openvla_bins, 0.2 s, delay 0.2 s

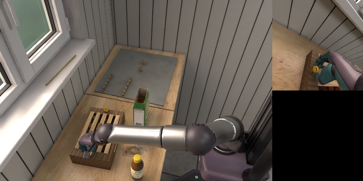R -216 286 1076, 1 73 69, -86 -34 37, 19, tips 13 29 124, 24 64 125, 6 62 126, -10 43 56, -22 42 51. Base. Camera 1052, -1 -72 -69

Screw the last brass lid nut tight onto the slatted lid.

128 127 130 128 109 109 12 128 128 128 128 128 128 128 128 128 128 128 128 128 128 128 128 128 128
